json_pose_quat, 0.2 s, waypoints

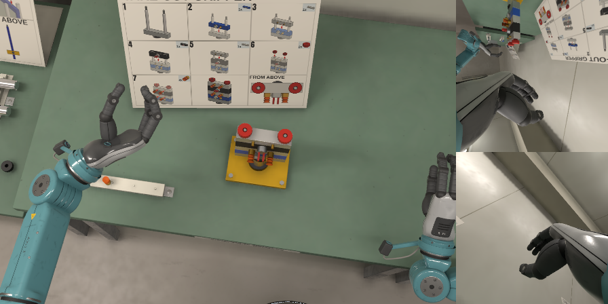R 450 -212 1026, 97 -19 -17, 17 -3 99, 33, tips 15 23 124, 21 71 125, 4 71 125. L 550 356 1170, 74 -23 63, 5 95 30, 27, tips 15 -26 124, 24 -68 125, 7 -68 125. Base. Camera 177 212 1960, 32 -2 -95, -3 -100 1
{"right": {"position": [0.450, -0.212, 1.026], "rotation": [0.498, 0.590, 0.487, 0.407], "gripper": 0.033, "thumb": [0.015, 0.023, 0.124], "index": [0.021, 0.071, 0.125], "middle": [0.004, 0.071, 0.125]}, "left": {"position": [0.550, 0.356, 1.170], "rotation": [0.901, 0.149, 0.406, 0.042], "gripper": 0.027, "thumb": [0.015, -0.026, 0.124], "index": [0.024, -0.068, 0.125], "middle": [0.007, -0.068, 0.125]}, "base": [0.000, 0.000, 0.000]}

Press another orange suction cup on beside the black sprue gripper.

{"right": {"position": [0.450, -0.211, 1.025], "thumb": [0.016, 0.021, 0.124], "index": [0.021, 0.070, 0.125]}, "left": {"position": [0.551, 0.356, 1.170], "rotation": [0.901, 0.150, 0.405, 0.039], "gripper": 0.026, "thumb": [0.015, -0.027, 0.124], "index": [0.024, -0.067, 0.125]}}
